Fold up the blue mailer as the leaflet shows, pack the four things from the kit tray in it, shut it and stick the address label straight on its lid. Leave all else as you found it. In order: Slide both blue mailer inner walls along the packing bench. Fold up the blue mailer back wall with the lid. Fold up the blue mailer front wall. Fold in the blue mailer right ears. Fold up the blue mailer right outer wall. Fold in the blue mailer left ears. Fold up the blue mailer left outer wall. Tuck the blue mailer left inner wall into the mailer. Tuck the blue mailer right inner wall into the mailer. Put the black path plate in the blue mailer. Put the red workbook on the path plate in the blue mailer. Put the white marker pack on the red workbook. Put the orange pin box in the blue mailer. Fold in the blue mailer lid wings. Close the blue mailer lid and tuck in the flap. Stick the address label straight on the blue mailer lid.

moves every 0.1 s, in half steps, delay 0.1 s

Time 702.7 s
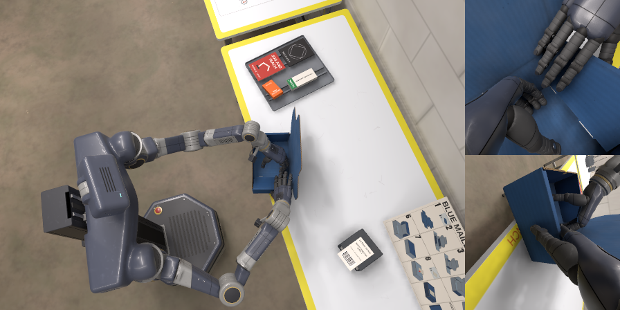C569 R515876336548587508472506596044t566590586i527645595m504654601r482645598l460622586e457844247 L501882370492596473403498523063t514504624i521426625m504426625r486430621l473424609e411866400

R512522510503502501500t461520485
R513528509502502499500
R514530506500504500500t461520485l500499500
Rt460520486i504493507
Rt461520486l500499500
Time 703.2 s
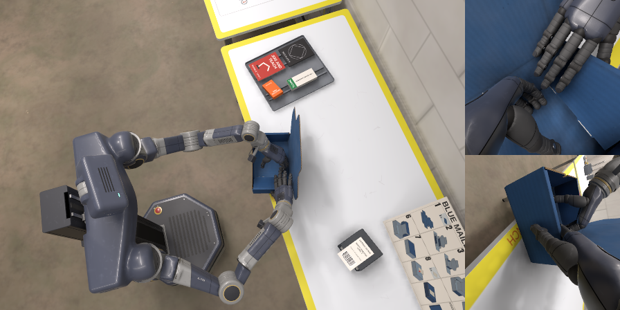C569 R516876337546588513467504594045t567590586i527647593m504654601r482645598l461620588e457844249 L501882370492596473403498523063t514504624i521426625m504426625r486429621l473424609e411866400

Rt460520486i504492508l499503496
R513528503498510496500t461520485i504491509l499504495
Ri504491509l499504494
R514530502t462520485i505490509l499503496
R514530502t491509492i499489511m500489511r502488511l503495506
Rt499494505i498489511m500488512r503488511l505492508
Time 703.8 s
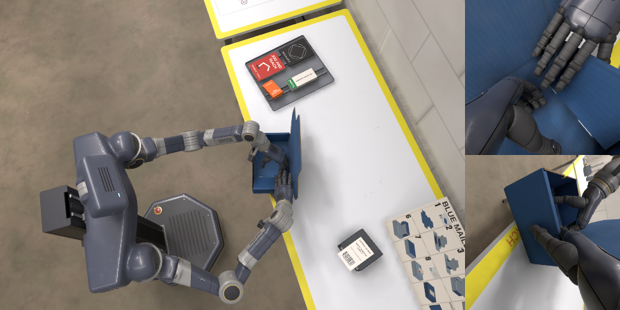C569 R515876337546588513466504594044t567589587i526643597m504654601r482645598l461621588e457844249 L501882370492596472403498523063t514504624i521426625m504426625r486429621l473424609e411866400

Rm499487511r503488511l504492507
Rt496496504i499493506m499486510r501487509l498489508
Rt497498502i500495505m498486509r498486509l494488508
Rt497498502i500495504m497485508r494485508l493488508
Rt497497502i500494505m499485507r496485507l493487508
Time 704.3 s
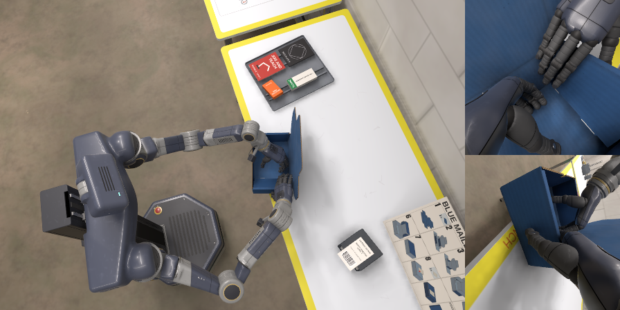C569 R515876339547587514468503595036t570579592i522631610m502630621r484621617l467610598e457845249 L501882370492596472403498523063t514504624i521426625m504426625r487428621l473424609e411866400

Rt497497502i500493505m501484506r499485506
Rt498496501i500492505m502484505r499484505l493487507
Rt498496501i500493504m501484504r498484504l493486507
Rt497497501i500494503m501484503r497484504l493486507
Ri500495503m500484502r496484503l493486506
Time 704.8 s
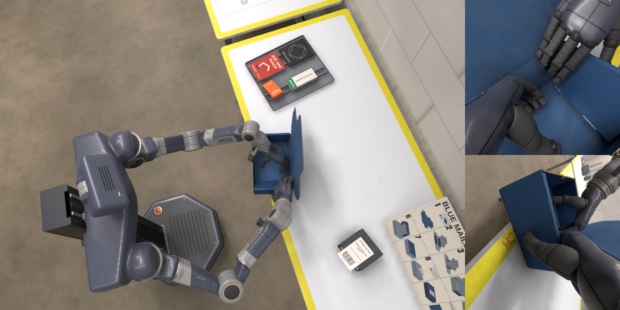C569 R516876340548586515467503594026t568573595i519620617m503607629r481608622l465605601e457845249 L501882370492596472403499523063t514504624i521426625m504426625r487426622l473424609e411866400

Ri500495503m501484501r497483503l493486506
hold
hold
hold
hold
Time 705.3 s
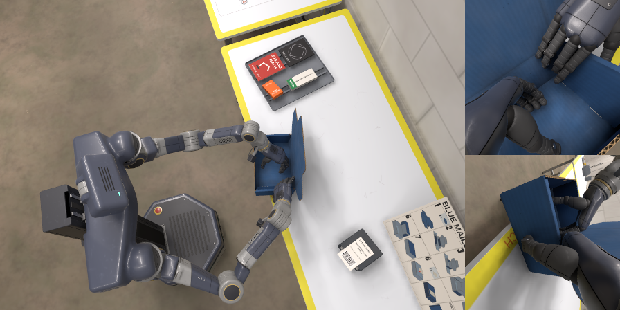C569 R515877339549586515467503594016t567570596i518613621m504589631r480599624l461601604e457846249 L501882370492596472403499524063t514504624i521426625m504426625r487424622l473424609e412866400

R506510490
R496498493
R487490495t498502500i500497501
R476484496t496502500i500494502m501497500r500495501l495493502
R465484497t495501501r502494500l495495501e498492483
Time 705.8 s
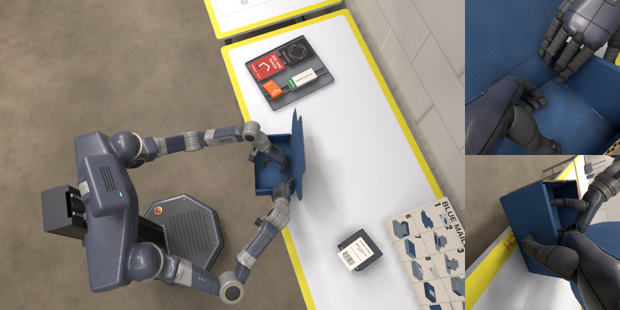C569 R513875339548587511469505595014t566570596i518610622m504589631r478590626l459592608e457844247 L502882369492596472403499524063t514504624i521426625m504426625r488426622l473424609e412866400

R462486499t497500502m500497500r502495500l498493502
R474492502t498499502
hold
hold
hold
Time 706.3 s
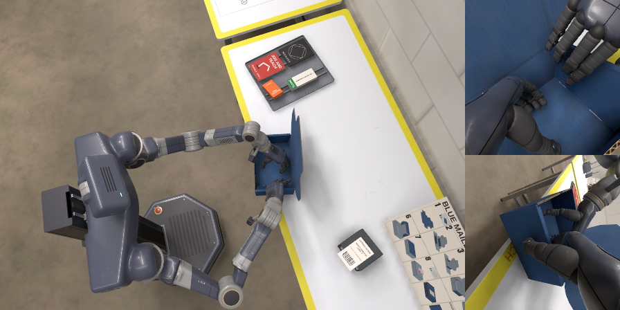C569 R507872338548587510471505595013t562569599i519607623m503588631r480585626l456584610e456844245 L502882369492596472403499523063t514504624i521426625m504426625r488426622l473424609e412866400

Rt503490507i503492502m501507497r506507497l505506499
Rt510468511i503491502m502507497
Rt511466510i502491502m502507497r506507497l506505499
Rt511467504i500492501m502507496r503502498l506503499
Rt510466497i500489501m500502497r501500499l505502500
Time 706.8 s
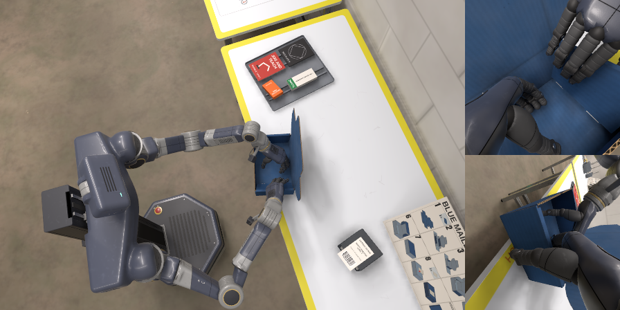C569 R507872339548587510471505595044t573538610i521599625m505595628r487592622l463590609e456844245 L501882369492596472403499524063t514504624i521426625m504426625r488425622l473424609e411866400

Rt508469494i500488501m499496498
Rt509476491i501487501m498493499
Rt511487490i500488500m499495500
Rt508488490i500491500l501500500
Ri499496499l502498501
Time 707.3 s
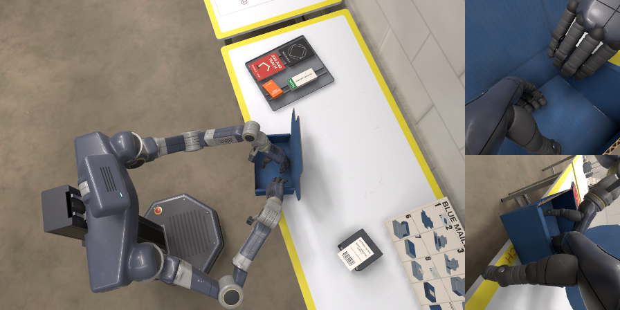C569 R507872339548587510471505595073t589501600i521586626m504591625r487592622l466591608e456844245 L501882369492596472403499524063t514504624i521426625m504426625r488425622l473424609e411866400

Ri499501499l501497501
Ri499506499l501498501
Ri499509499l500501500
Ri500508500l500501500
Ri501503501l500502499
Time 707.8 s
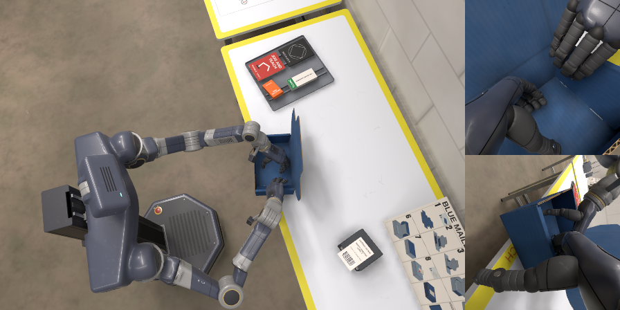C569 R507872338548587510471505596084t591494596i520594624m504591625r487592622l467590609e456844245 L501882369492596472403499524063t514504624i521426625m504426625r488425622l473424609e411866400

Ri502497502
Ri503490502
R499502503500502500500t501500499
R496508506500510500500
R492514511500516500500
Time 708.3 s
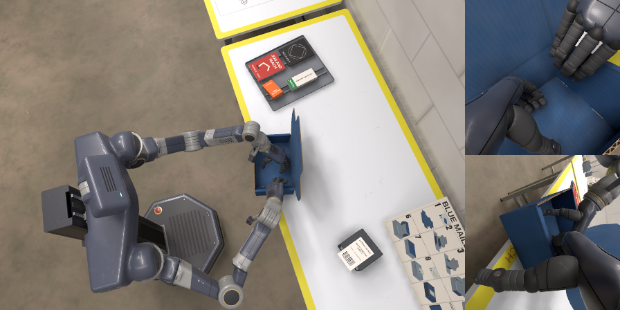C569 R507872339548587510473505596082t592494595i523591626m504591625r487592622l469588610e456844245 L501882369492596472403499524063t514504624i521426625m504426625r488426622l473424609e411866400

R491516513500520500500i500497500
R491516513498520501500
R491514513498520501500
R493514512500520500500
R493516512499520498500
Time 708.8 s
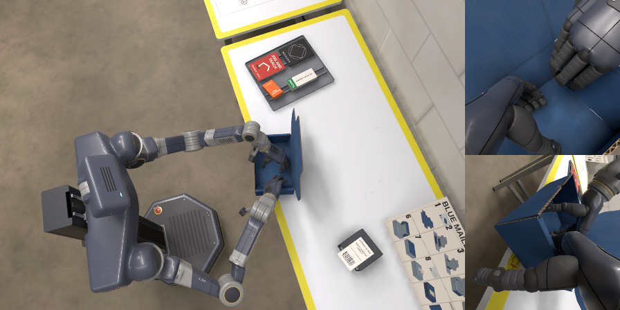C569 R505876342548588500491505600080t592494595i523588626m504591625r487592622l469588610e456845247 L501882369492596472403499524063t514504624i521426625m504426625r488426622l473424609e411866400

R492514511499518498500e503502510
R495508507500510500500
hold
hold
R500500500500500500500
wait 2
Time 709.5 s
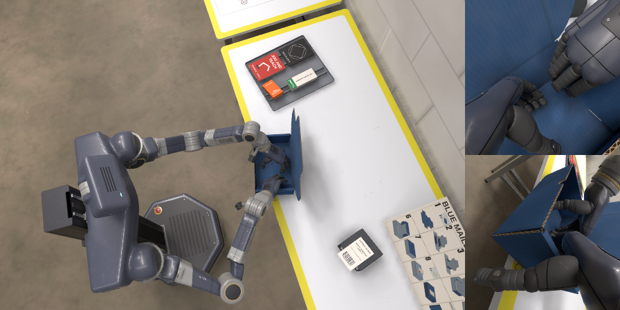C569 R504879343548587495502505600080t592494595i523588626m504591625r487592622l468588610e456846248 L501882369492596472403499524063t514504624i521426625m504426625r488425622l473424609e411866400

R500502500
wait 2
Rt499502502i500498500m500499500l498501499
Rt481516516i499500499m500488500r500486500l495503498
Ri498486499
Rt483515512i498485500m500489500r500487500
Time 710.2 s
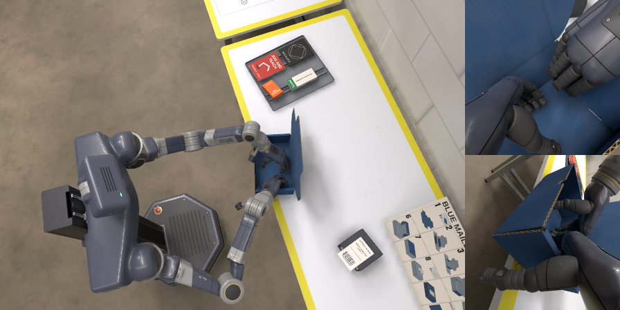C569 R504879343548587495502505600062t578506608i522585626m504582625r487581622l465588610e456847248 L501882369492596472403499524063t514504624i521426625m504426625r488426622l473424609e411866400

Rt484506508m500489500r500494500
Rt483502507i500494500m500494500
Rt483500507
Rt484499506m500501500
Rt483500505
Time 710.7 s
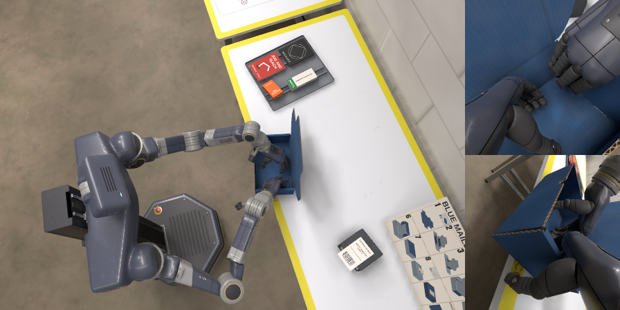C569 R504879343548587495502505600048t555511619i521575626m504573626r487575622l465588610e456847248 L501882369492596472403499524063t514504624i521426625m504426625r488426622l473424609e411866400

Rt483500504
Rt483501503
Rt483501502
Rt483501501
Rt491510500i500500499m500493500r500493500l500505498
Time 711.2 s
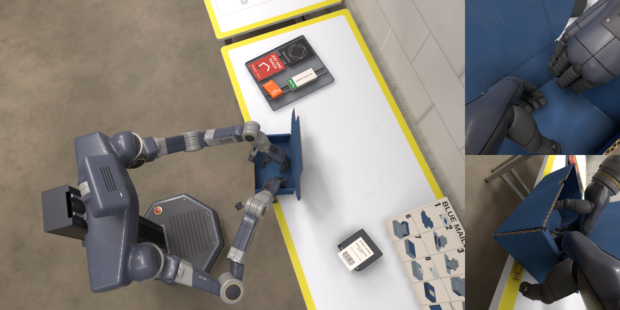C569 R504879343548587495502505600047t527512625i521575626m504574626r487575622l465588610e456847248 L501882369492596472403499524063t514504624i521426625m504426625r488426622l473424609e411866400

Rt490520500i500501499m499491500r499490500l497497500
Rt495529496m500495498r500486496l493485502
Rt500534489i500493501m500500499r501486495l495485502
Rt505532486i501486498m500493501r501486495l499487501
Rt505531482i501485497m500492502r501487495l503489500
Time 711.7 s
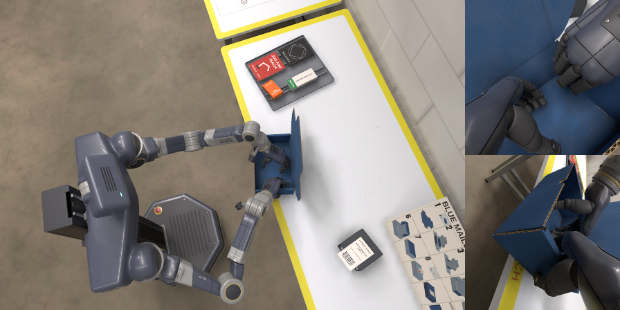C569 R504879343549587495502505600018t516538622i521572626m504570625r487565620l461571613e456847248 L501882369492596472403499524063t514504624i521426625m504426625r488426622l473424609e411866400

R499500503t505531481i501485496l503489499
Rt504531481i501485496l502491499
Rt502527483i500486495l500493499
Ri498486494m500497500r501490496l500492498
Rm500496500
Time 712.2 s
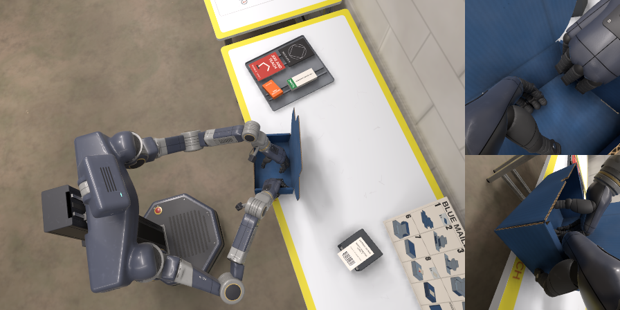C569 R504879343549587494501506600005t517542620i525561624m504562627r487560619l464558613e456846248 L501882370492596472403499523063t514504624i521426625m504426625r487427622l473424609e411866400

Rt501529482i498488495m500496500r501490496l501494499
hold
R499500503
R499510503504506498500t504529482l503496499
R497522504r502490495
R496532504502506499500t503530482r502489495
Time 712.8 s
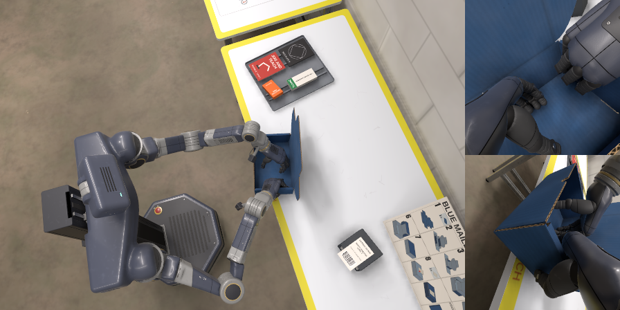C569 R504880343549587495501505600004t517540620i524559623m503560628r486558619l464557612e456847248 L501882370492596472403499523063t514504624i521426625m504426625r487426622l473424609e411866400

R496542504500506500500i498490496
R496542504m500497500r502489494
Rm500496500
hold
hold
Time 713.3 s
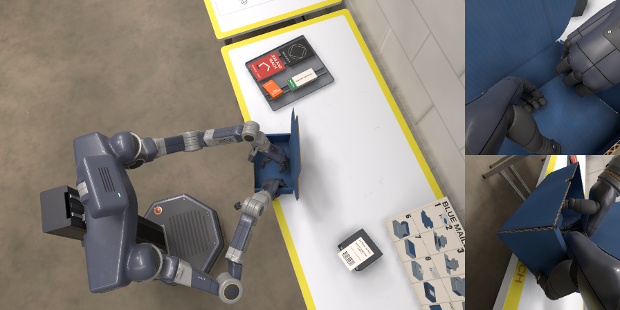C569 R504881343552585495503505600004t513539620i524557622m503558628r485557617l462556612e455849249 L501882370492596472403499523063t514504624i521426625m504426625r487425622l473424609e412866400

hold
R499540503
R499544503
R498544501
hold
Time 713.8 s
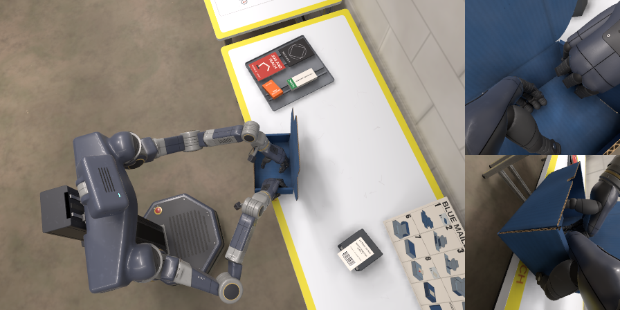C569 R504882344552585495503504600004t512538620i524556621m503558628r485556617l463555612e455849249 L501882370492596472403499523063t514504624i521426625m504426625r487425622l473424609e411866400

hold
Rt506513494i501506500m500508501r499506500l500507501
Rt508478502i500507500m500507499r500507499l501510501
Rt512471503i498507499m501507499r501509501l502507501
Rt513475503i498511502m501507499r502513503l502507500
Rt500485501i498514504m500507499r502514503l502507500
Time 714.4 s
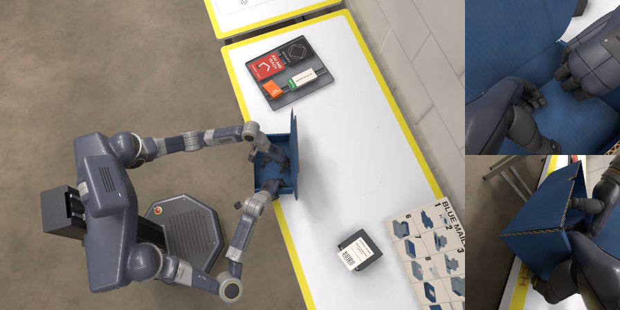C569 R503883344549587494504504600024t519522622i522557619m504565628r485563616l465562613e455850249 L501882370492596472403499523063t514504624i521426625m504426625r487426622l473424609e412866400

Rt492495501i497514504m500508499r500512502l502507500
Rt487500501i498514503m499507499l502507500
Rt491506500i500514503l502507500
Rt499506500i504514503l501506499
Rt504504500i505514503l499506499
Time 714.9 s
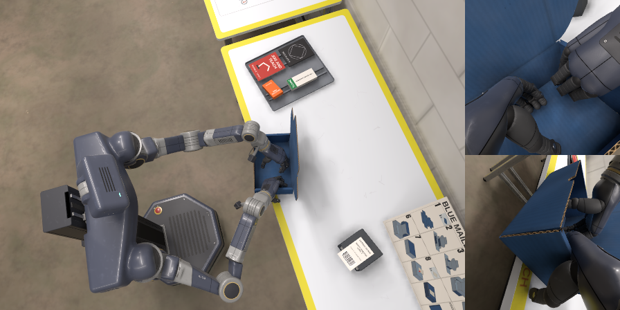C569 R503884344548587495504504600043t510512624i519564620m503576626r486578620l469570613e455850249 L501882370492596472403499523063t514504624i521426625m504426625r487426622l473424609e412866400

Ri505514503
R501528497i506514503
R501524497t501501500i506513503l498505499 L495522498
R504506498i506513503 L497510499
R509486500i505514503l498505499 L502496499
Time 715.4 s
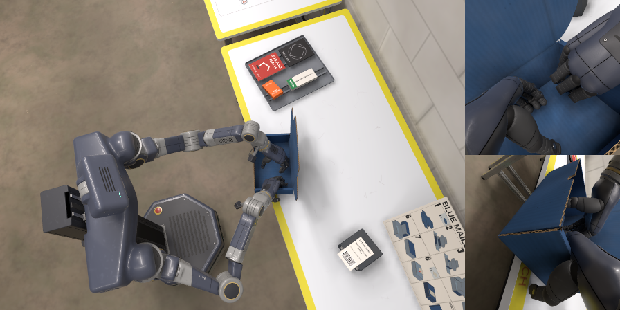C569 R504883344550587494505504600041t514516624i523567620m503576626r486579620l469573613e455850249 L501882370492596472403499523063t514504624i521426625m504426625r487426622l473424609e412866400

R525482501499496498500i502514502l498505499 L505494502
R541488502499492498500i497509501l499505499e511480508 L509494509
R548494503499488498500t500499500i495500502m501501500r501500501l501506499e513476513 L517494516
R552496506500486500500t500498500i496496502l503507499 L529496519
R553498507500484500500 L534500519
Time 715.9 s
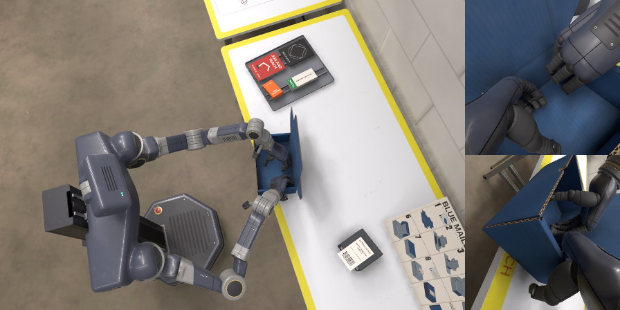C569 R513880345550586496499505600049t515516624i524583623m503576626r486579620l470575612e458845251 L504881372488595471403495523063t514504624i521426625m504426625r486427623l473424609e415863401

R553500507502484499500l502506499 L532500520
R553500507502484499500m500500499l500505499 L530498521
R551500508499482498500l498505499 L530498521r499501501
R551500508499482498500i499499501l497505499 L529498519r499502501
R546500508500484500500r501500501l497505499 L527500518
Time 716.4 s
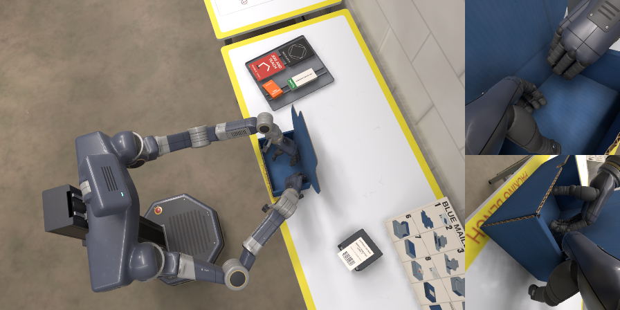C569 R528880347550587504483505598048t514514624i522578624m504577626r487579621l472584611e461841261 L514881377488595471403495523063t514504624i521426625m504426625r486427624l473424609e422855400

R527500505l498505498 L514500511r500502500
Rl498505498 L502500504
Rl498505498 Ll499499500
L497500499500502500500l500499500
Rt501499500m500501500l499505498
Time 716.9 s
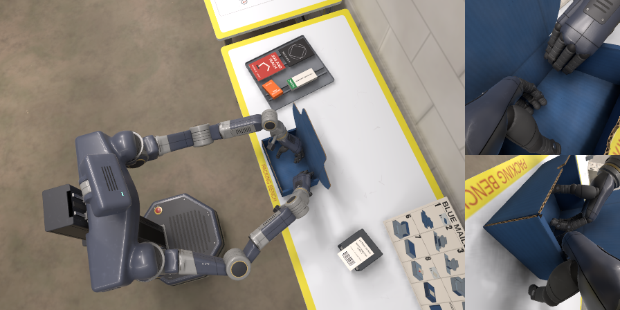C569 R535880349549587508476505597048t514514624i521577625m504577625r488579622l469589610e462839268 L518881380488595471403495523063t514504624i521426625m504426625r485429624l472424609e424851400

Rl499505498
Rl500505498
Ll500500499
hold
R495498498
hold
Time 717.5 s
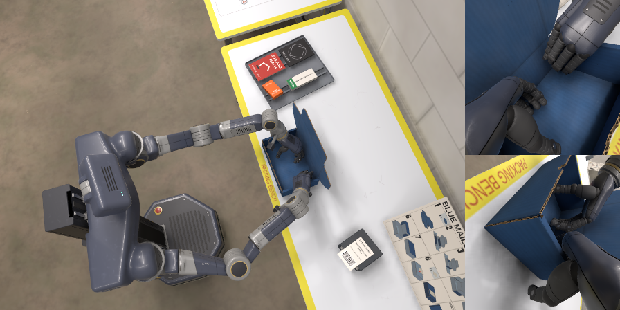C569 R535880349549587508476505597049t515514624i521577625m504578625r488579622l470592608e462839268 L518881380488595471403495524063t514504624i521426625m504426625r485429624l472424609e424850400

Ll500498500
R499500498 Ll501498501
Ll501500501
R490482498 L492476497
R477452494e504482476 L481432494l500501500
R472430489e505472469 L477400494
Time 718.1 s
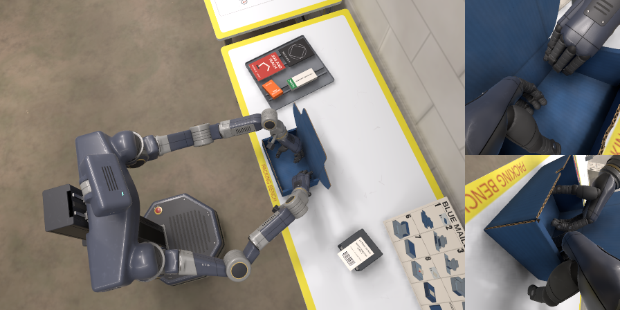C569 R532876348549587507476505597049t515514624i521577625m504578625r488579622l470592608e463837265 L517874379488595471403495524063t514504624i521426625m504426625r485429624l472424610e425849401

R475420490e505470479 L479394497
R474426488499500503500e506470486 L469406515
R469432482499500507500e505470482 L452426539
R461444470498500514500e502474477 L433444555500498500500
R451458459496500520500e498480470 L422458559503492501500
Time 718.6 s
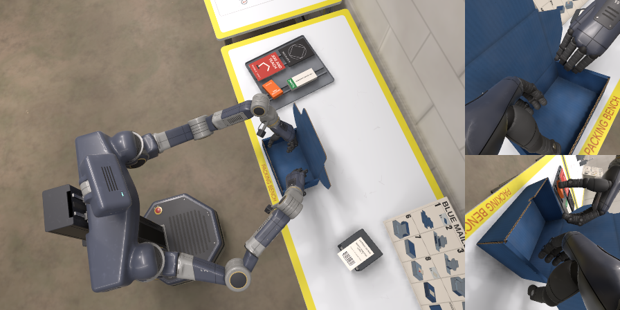C569 R525858344546588507476505597049t515514624i521577625m504578626r488579622l470592608e464831259 L508852385488595471403495524063t514504624i521426625m504426625r485429624l472424609e425844406

R447470450494500523500 L413472550508480503500e456524542
R446472449494500525500 L405486538513466503500e449536536
R447474450494500525500 L401494529517456503500
R447474450494500525500 L399498525520452504500
R447474450494500525500 L401498524521450505500e449512536
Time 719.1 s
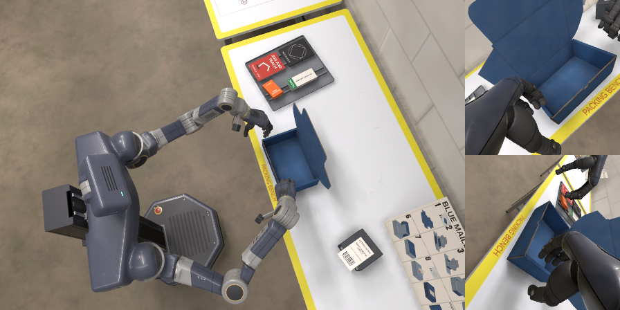C569 R510850331526597503475504597049t515514624i521577625m504578625r488579622l470592608e463827250 L483846397495598480400494494063t514504624i521426625m504426625r485429624l472424609e411852416

R446474449494502525500 L400498523519450506500e442488555
R447474450495502527500 L400498523518450505500e440472563
R445476451495500527500 L401498524520452504500e429440577
R457482463496500520500 L425500519515462504500e436428569
R480490481 L462502510506482504500e468456534
